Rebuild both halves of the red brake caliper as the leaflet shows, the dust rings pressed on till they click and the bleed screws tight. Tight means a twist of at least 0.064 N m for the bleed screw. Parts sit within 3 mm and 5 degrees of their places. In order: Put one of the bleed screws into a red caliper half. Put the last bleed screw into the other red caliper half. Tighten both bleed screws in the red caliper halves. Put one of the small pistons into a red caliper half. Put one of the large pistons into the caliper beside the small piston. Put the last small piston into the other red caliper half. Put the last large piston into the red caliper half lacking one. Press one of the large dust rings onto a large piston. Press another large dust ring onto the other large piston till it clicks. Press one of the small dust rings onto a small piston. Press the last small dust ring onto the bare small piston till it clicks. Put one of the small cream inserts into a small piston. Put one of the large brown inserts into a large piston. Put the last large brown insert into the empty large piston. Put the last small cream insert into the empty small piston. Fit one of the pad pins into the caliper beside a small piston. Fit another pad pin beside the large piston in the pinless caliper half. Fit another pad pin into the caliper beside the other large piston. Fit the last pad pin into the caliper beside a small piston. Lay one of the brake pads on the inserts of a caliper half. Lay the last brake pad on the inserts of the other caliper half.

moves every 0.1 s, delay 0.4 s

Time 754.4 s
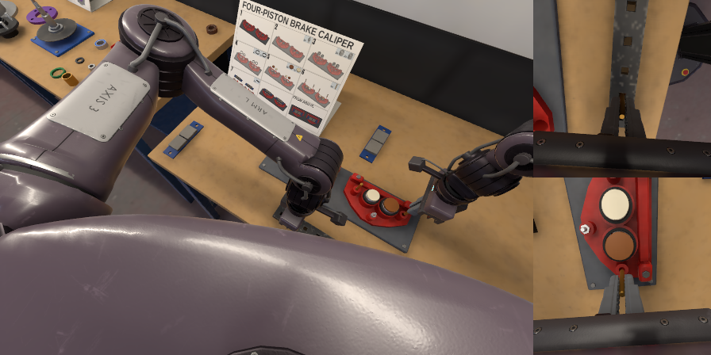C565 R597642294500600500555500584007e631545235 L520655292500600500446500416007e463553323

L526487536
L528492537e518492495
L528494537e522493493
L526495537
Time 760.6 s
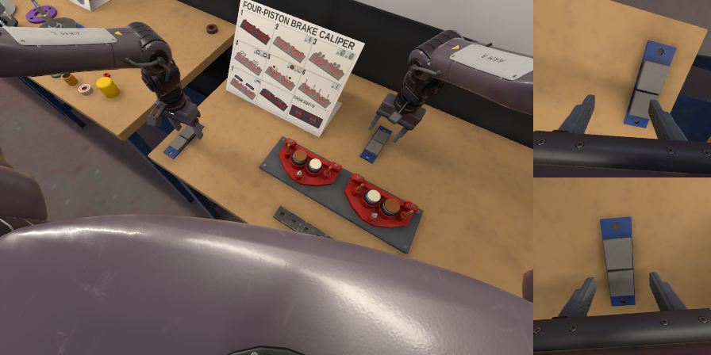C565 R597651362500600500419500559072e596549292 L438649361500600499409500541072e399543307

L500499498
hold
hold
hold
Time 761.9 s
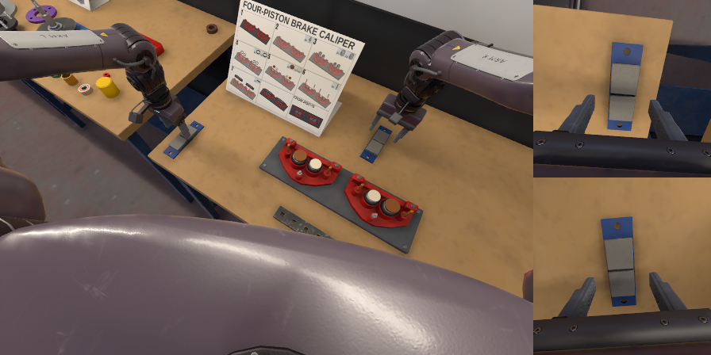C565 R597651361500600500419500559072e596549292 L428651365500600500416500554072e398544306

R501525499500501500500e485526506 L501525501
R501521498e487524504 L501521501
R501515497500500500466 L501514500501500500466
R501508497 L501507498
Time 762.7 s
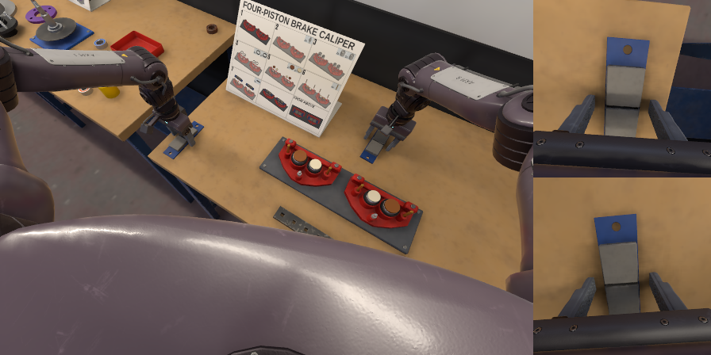C565 R597665361500600499420500559072e592559293 L428664365500600500416500555072e402550310

hold
hold
hold
R499493495501503500500 L504493498500499500500
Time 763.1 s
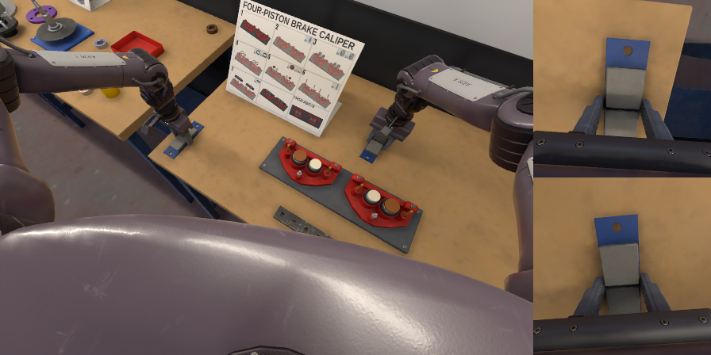C565 R598665361500600500420500559048e592560294 L428665366500600500416499554048e403550310

R499486491501505500500 L507485497500497500500
R499476487500508500500 L512474495500495500500
R497470481500511500500 L517468492500493500500
R494470472500518500500 L528471490500488500500
R492473464500525501500 L537480488500484500500
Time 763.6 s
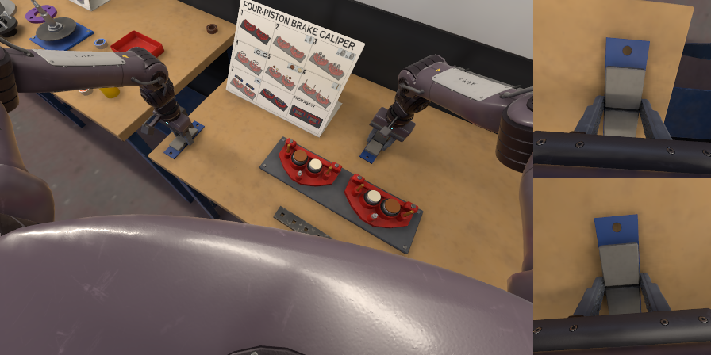C565 R597664360500600500420500561048e593559293 L429664365500600500416500554048e403550310

R491478460500528501500 L542486487500483500500
R490481459499530501500 L543489487500482500500
R489482458499531500500 L543491487500482500500
R489482457499531500500e519495475 L542491487500483499500
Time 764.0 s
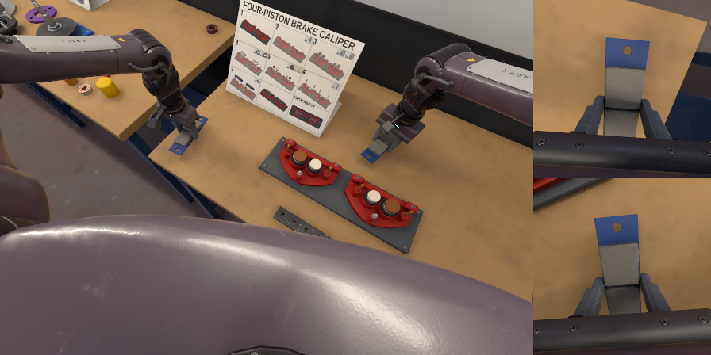C565 R595652351501600501437500578048e606551285 L438653362500600500408500540048e401546308

R489483456500531501500 L541490487500483499500
R489485456500531501500 L541490486500482500500
R489491455499532500500 L542490486500482500500
R489497455499532500500 L541491486500482500500
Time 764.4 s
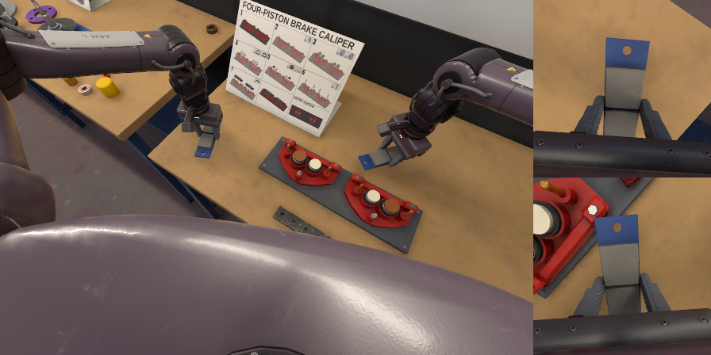C565 R590644334501600501478500598048e618549272 L457649357499600500401500514048e406547312

R489501462499528501500 L541491487500482500500e530496513
R491502469499522501500 L541490488500482500500e534490512
R494502479500515500500 L541490488500482500500
R496501487500509500500 L541491487500482499500e535491508
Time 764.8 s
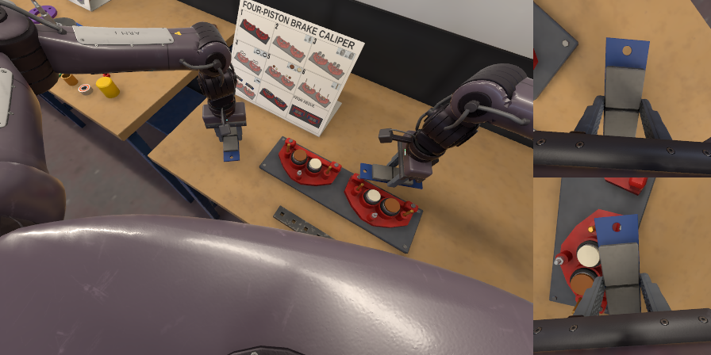C565 R586639315500600501526499597048e626548259 L475645352500600500401500487048e414548317

R497499494500504500500 L540491486500483499500e538486506
Re499498504 L540491487500483500500e539490505
L540494487500482500500e540498503
R499497500500500500500 L541496488500482500500e541496501
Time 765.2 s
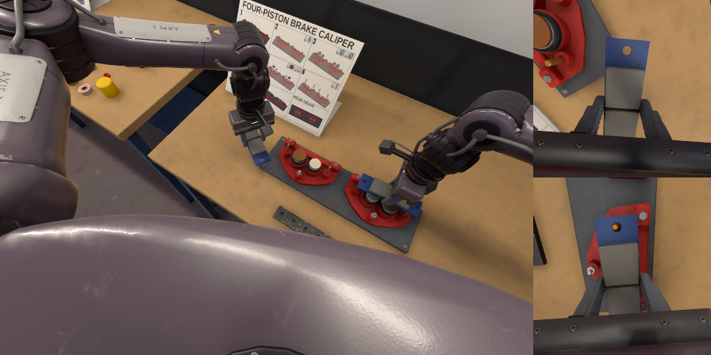C565 R583640304500600501552500586048e628550251 L491642348500600500407500464048e427546322

L540500486500482500500e540501499
R499498499 L539498487501483499500e537504497
L533500488500485499500e532508496
L526501491500488500500e529505495
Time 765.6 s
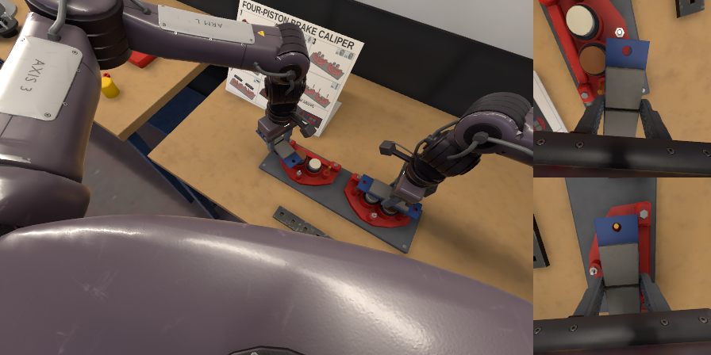C565 R582640303500600501555500584048e628549250 L510639342500600500420500440048e443542324

L517501494500492500500e523500495
L510500496501495499500e515497496
L504499498
L499499498500499500500
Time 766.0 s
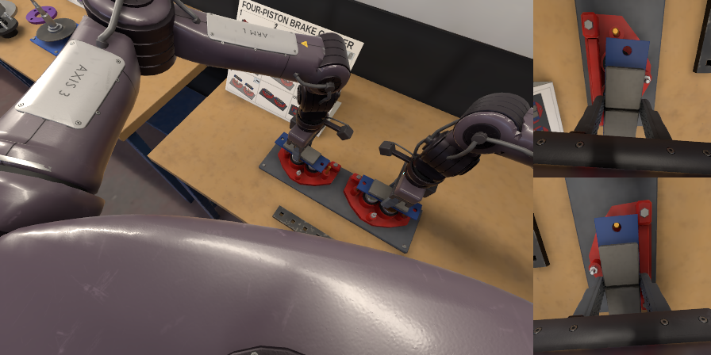C565 R582641303500600500555500584048e628549250 L528640337500600499439499420048e458543323

hold
hold
hold
hold
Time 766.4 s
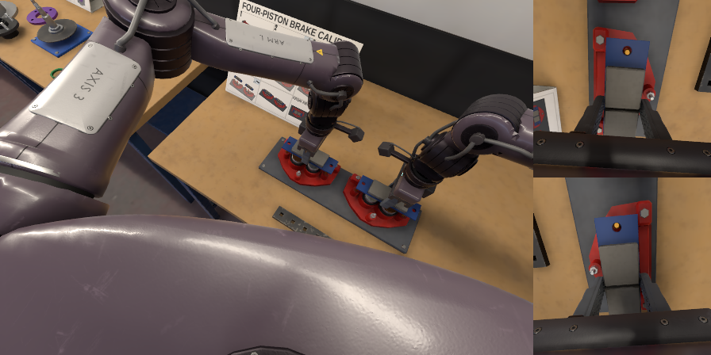C565 R582641303500600500555500584048e628549251 L532641336500600500445500417048e464543322

R498497499 L498498499
R497497500 L497498499
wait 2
L498498499
hold
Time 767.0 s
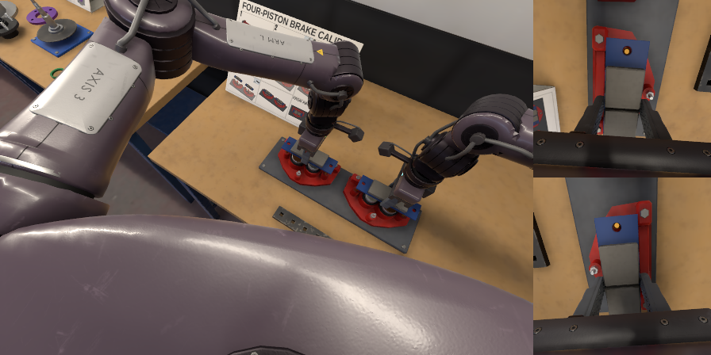C565 R582641303500600500555500584048e628549251 L532641336500600500445500416048e465544322

R499499498
R499501499 L499500499
R499503499 L499502499
R499504499 L499504498
R498505499 L499505499
R498506498 L499507499
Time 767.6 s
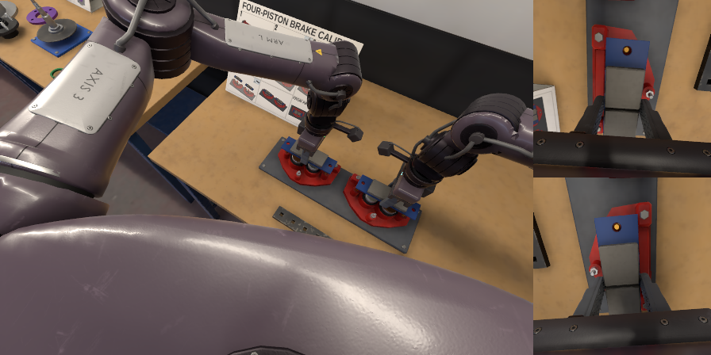C565 R582641303500600500555500584048e628549251 L532641336500600500445500416048e464544322

R499507498 L498508499
R499507499 L498507499
R499506499 L499506499
R498504499 L499504498
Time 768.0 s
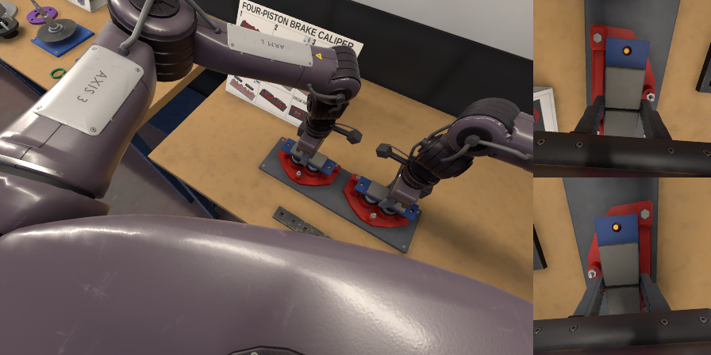C565 R582644303500600500555500584048e628550251 L532643336500600500445500416048e465545322

R498501499 L498502498
R498500499 L498500499
hold
hold
